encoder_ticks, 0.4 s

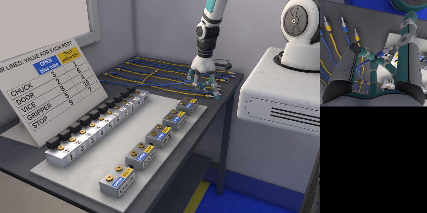R joints 39 42 116 -2 16 -83, 431 -307 933, 7 -8 -99, 70 71 0, 4, tips 0 -9 133, 97 -32 142, 6 7 133, -7 9 133, -97 -31 142. Torso joints 840. Base. Camera 56 757 1442, 42 -77 -47, -88 -47 -1
2495,2527,3365,2023,2231,1108,4,0,-9,133,97,-32,142,6,7,133,-7,9,133,-97,-31,142,840,0,0,2048

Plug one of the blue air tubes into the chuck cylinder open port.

2465,2521,3390,1784,2195,1625,0,0,1,125,101,-33,139,0,0,127,0,1,126,-100,-32,140,840,0,0,2048
